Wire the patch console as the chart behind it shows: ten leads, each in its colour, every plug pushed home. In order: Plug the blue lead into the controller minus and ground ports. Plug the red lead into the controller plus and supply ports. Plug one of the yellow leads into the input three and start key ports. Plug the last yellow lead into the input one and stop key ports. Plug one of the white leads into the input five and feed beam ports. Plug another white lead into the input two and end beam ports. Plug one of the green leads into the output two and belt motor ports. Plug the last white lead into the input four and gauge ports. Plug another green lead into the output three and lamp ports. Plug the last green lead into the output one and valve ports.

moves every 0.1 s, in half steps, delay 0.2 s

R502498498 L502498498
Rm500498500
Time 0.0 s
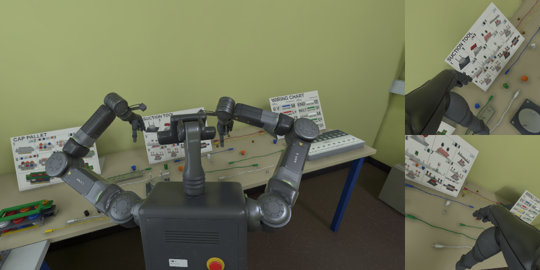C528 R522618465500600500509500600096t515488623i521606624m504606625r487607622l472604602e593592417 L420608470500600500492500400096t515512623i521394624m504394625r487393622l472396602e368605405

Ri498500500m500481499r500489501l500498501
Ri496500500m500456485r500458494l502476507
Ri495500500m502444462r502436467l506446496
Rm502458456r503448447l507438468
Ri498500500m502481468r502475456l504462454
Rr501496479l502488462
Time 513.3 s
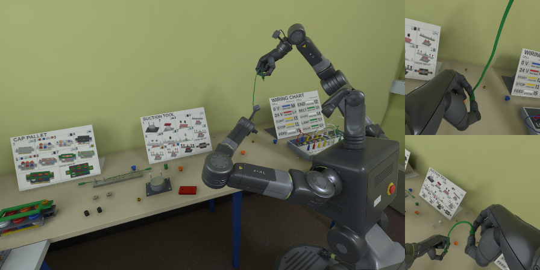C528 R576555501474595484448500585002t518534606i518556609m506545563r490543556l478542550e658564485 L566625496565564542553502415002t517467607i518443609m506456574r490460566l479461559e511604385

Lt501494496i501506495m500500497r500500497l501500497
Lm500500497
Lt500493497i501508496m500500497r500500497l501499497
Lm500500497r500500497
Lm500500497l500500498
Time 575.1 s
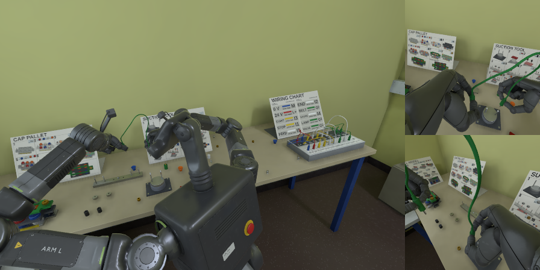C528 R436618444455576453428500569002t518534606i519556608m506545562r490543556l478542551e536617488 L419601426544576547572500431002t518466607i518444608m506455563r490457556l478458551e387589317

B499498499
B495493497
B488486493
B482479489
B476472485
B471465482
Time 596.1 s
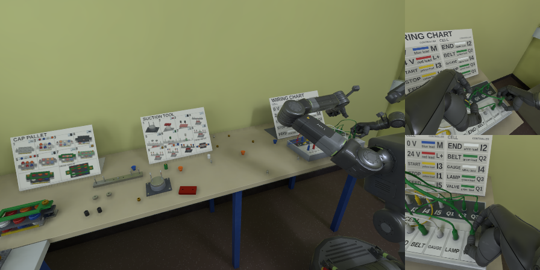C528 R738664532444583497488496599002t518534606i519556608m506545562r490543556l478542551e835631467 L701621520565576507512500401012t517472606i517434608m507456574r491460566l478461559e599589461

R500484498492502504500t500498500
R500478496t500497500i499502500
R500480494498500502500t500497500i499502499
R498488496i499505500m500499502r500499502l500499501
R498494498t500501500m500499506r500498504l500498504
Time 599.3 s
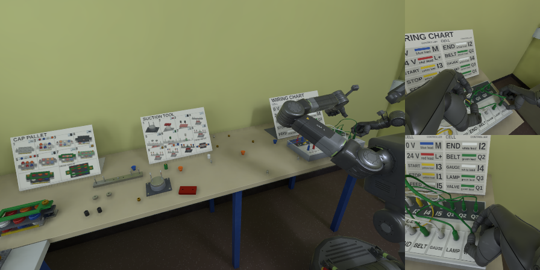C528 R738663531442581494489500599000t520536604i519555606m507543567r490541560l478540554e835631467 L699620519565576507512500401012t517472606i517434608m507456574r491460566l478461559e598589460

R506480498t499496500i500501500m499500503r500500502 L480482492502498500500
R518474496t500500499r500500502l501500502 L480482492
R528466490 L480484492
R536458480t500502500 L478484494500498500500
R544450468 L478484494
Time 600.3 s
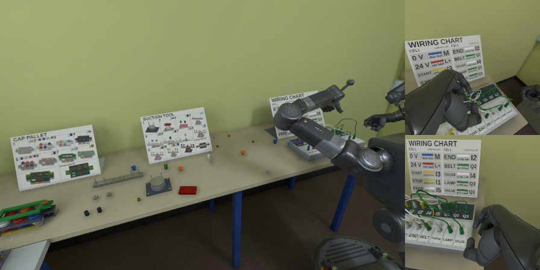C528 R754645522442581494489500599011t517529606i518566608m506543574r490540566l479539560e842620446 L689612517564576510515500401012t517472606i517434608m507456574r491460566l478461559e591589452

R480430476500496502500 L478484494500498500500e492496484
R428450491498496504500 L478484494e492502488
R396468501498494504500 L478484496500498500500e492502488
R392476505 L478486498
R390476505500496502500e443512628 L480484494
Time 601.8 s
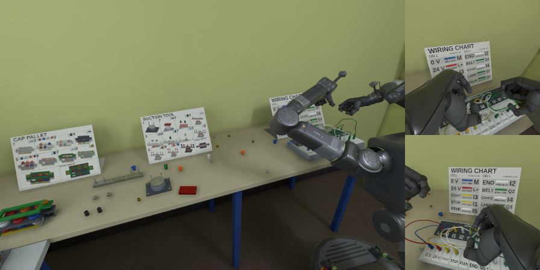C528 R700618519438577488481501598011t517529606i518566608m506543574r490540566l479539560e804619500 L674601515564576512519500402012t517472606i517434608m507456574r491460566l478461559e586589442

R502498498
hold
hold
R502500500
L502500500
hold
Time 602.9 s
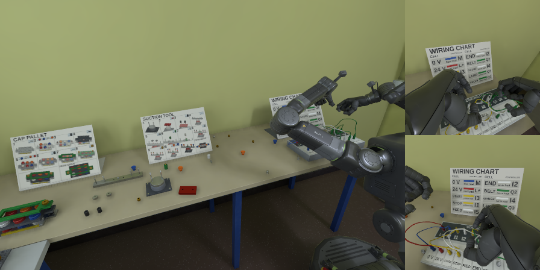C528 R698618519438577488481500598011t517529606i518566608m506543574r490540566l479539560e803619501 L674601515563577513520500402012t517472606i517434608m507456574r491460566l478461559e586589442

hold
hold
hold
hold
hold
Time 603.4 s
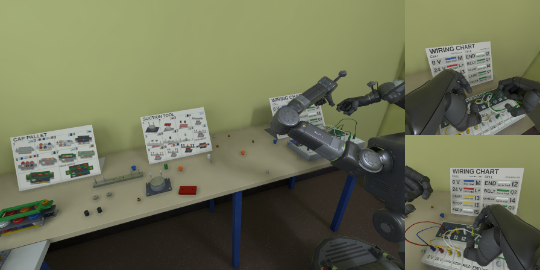C528 R698618519438577488481500598011t517529606i518566608m506543574r490540566l479539560e803619501 L674601515563577513520500402012t517472606i517434608m507456574r491460566l478461559e586589442

done
